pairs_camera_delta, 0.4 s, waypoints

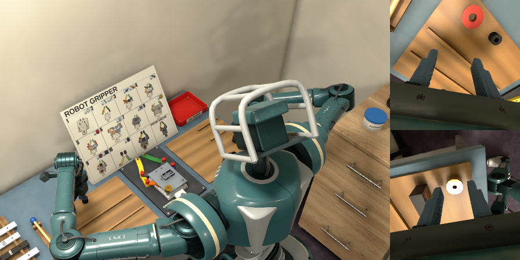R 219 45 1865, -4 70 71, 69 53 -49, 37. L -389 245 1540, -3 71 71, 30 -67 68, 52. Base. Camera 1386, 3 -70 -71

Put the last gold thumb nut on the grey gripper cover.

R: position x=+0 y=+2 z=+3 rotation rx=+1.0 ry=-20.1 rz=-20.3 | L: position x=+0 y=+0 z=+0 | base forward=+0 left=+0 turn_left=+0.0
